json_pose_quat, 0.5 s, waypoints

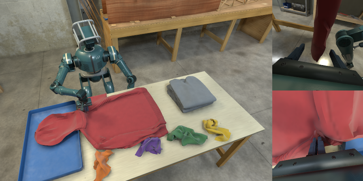R 537 -136 847, -9 0 -100, 0 -100 0, 4. L 342 57 475, 5 -91 -41, -100 -4 -5, 85. Base. Camera 1502 -20 1938, -68 23 -70, 32 95 0
{"right": {"position": [0.537, -0.136, 0.847], "rotation": [0.000, 0.999, 0.001, -0.044], "gripper": 0.004}, "left": {"position": [0.342, 0.057, 0.475], "rotation": [0.363, 0.595, -0.591, 0.406], "gripper": 0.085}, "base": [0.000, 0.000, 0.000]}

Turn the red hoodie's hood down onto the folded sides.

{"right": {"gripper": 0.000}, "left": {"position": [0.342, 0.039, 0.466], "rotation": [0.361, 0.595, -0.592, 0.406]}}
